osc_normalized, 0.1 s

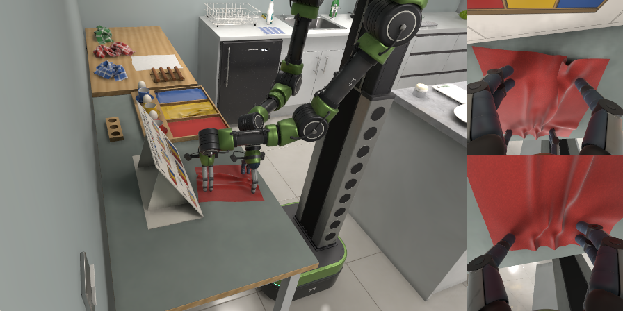R 383 79 822, -1 -1 -100, -14 -99 1, 97, tips 0 -57 146, 12 56 147, -12 56 147. L 545 22 822, -1 1 -100, -20 -98 -1, 97, tips 0 58 146, 12 -57 147, -12 -57 147. Base. Camera 867 968 1685, -33 -73 -60, -93 36 8

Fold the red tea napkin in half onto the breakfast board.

[-0.005, 0.001, -0.010, 0.000, 0.000, 0.000, -0.54, 0.000, 0.000, 0.000, 0.000, 0.000, 0.000, 0.000, 0.000, 0.000, 0.000, 0.000, -0.011, 0.000, 0.000, 0.000, -0.55, 0.000, 0.000, 0.000, 0.000, 0.000, 0.000, 0.000, 0.000, 0.000, 0.000, 0.000, 0.000]
